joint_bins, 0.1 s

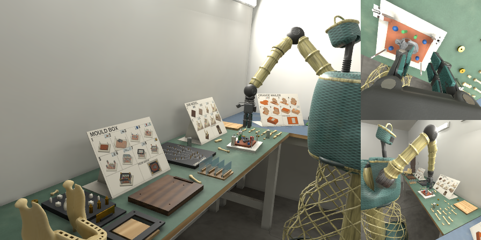R joints 139 8 32 119 -46 -36 43, 599 -13 1001, 0 1 -100, 31 -95 -1, 44. Torso joints 683. Base. Camera -272 1917 1487, 58 -78 -22, -79 -61 4

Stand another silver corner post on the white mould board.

131 135 122 134 122 131 121 99 128 128 128 128
